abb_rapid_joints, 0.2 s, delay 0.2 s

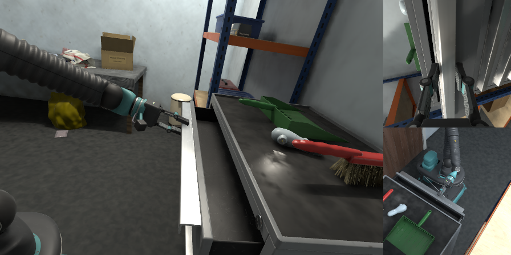R joints 48 -10 129 -97 40 24, 274 -462 809, 0 -95 -30, 0 30 -95, 28. Torso joints 150. Camera -302 -431 1085, 90 -10 -43, -4 -99 15
MoveAbsJ [48.2,-10.3,128.9,-97.0,39.7,24.0], vmax, fine, tool0;
g_MoveTo 27.9;
Set_torso [150.4];

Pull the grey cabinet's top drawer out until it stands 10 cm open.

MoveAbsJ [47.2,-11.4,129.7,-95.4,40.3,23.0], vmax, fine, tool0;
g_MoveTo 0.0;
